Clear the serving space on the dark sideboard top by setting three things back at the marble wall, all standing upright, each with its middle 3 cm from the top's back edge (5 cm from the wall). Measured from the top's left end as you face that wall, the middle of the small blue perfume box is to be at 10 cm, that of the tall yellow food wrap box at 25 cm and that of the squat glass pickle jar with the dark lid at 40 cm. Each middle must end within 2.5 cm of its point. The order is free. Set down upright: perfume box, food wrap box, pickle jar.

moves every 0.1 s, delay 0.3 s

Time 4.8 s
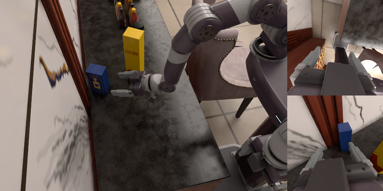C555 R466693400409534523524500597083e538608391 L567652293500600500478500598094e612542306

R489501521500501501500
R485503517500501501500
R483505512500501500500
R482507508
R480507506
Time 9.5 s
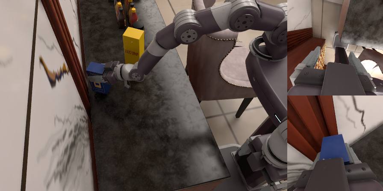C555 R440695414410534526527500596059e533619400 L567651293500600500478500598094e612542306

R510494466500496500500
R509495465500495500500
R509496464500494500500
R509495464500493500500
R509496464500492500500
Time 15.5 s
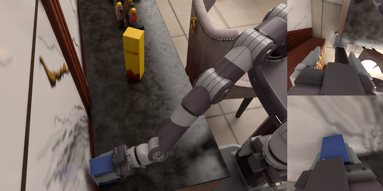C555 R454703309408534480478500598082e549638354 L567652293500600500478500598094e612542306

hold
R505497502
R509496503
R516495505
R522493507
R525490507
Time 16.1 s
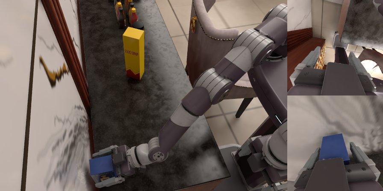C555 R455702310408534480478500598094e549636354 L567652293500600500478500598094e612542306

R526488506
R526488507
R525489507
R520492505
R514495504
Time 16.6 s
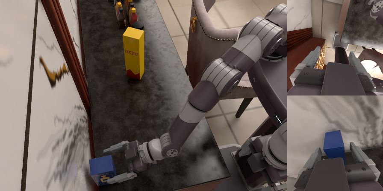C555 R467698312408534479478500598094e552622352 L567652293500600500478500598094e612542306

R507497502
hold
hold
hold
hold
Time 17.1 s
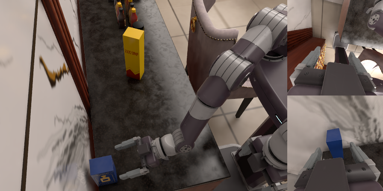C555 R475695314408534479478500598094e554617351 L567652293500600500478500598094e612543306

hold
R504497504
R508495508
R512492515500501500500
R514489523500502500500
R515486530500503500500
R515485535500504500500
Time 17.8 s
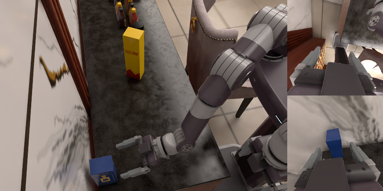C555 R477694316408534480478500598094e555613351 L567652293500600500478500598094e612543306

R513484540500506500500
R512483543500507500500
R513484544500509501500
R513484546500510501500
R510484546500510500500
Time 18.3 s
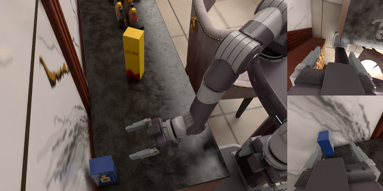C555 R485686336407535487486500599094e556600358 L567652293500600500478500598094e612543305

R509483547500511500500
R509484548500512501500
R509484548500512501500
R509485547500511500500
R508485546501511500500
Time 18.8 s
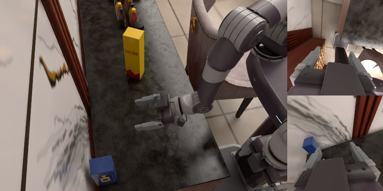C555 R491678360406534504504500600094e557590366 L567652293500600500478500598094e612543305

R508485547501511500500
R509485547500511501500
R510487547500510501500
R510488548500509500500
R511489548500508500500
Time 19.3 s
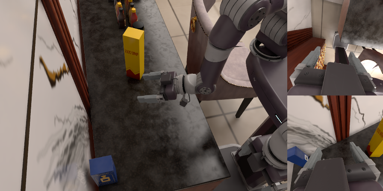C555 R495671382408535519521500598094e557582376 L567652293500600500478500598094e612543305

R512490549501506500500
R512490548501505501500
R512491546
R510494541500502500500
R508496537
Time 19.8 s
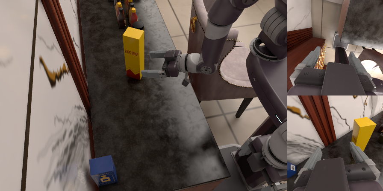C555 R500665407411535531533500594094e558576392 L567652293500600500478500598094e612543305

R506499534
R505500530
R504500525
R502499520
R501499513
